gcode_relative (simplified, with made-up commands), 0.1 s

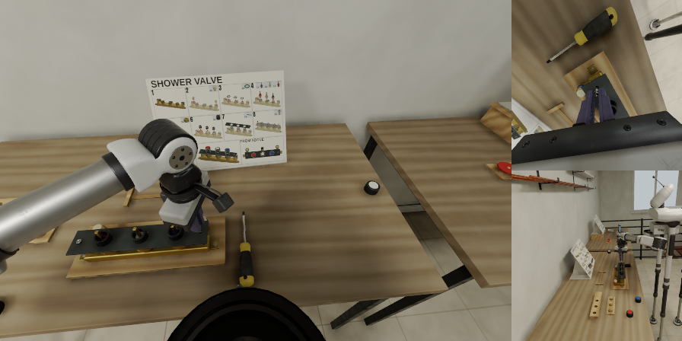R 509 96 122, 0 1 -100, -95 31 0, 9. Base. Head -6 47. Camera 249 -8 559, 68 -7 -73, -10 -100 0

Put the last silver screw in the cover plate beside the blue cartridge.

G91 G1 X0.0 Y0.0 Z-1.6 A0.0 B0.0 C0.0 S0.0
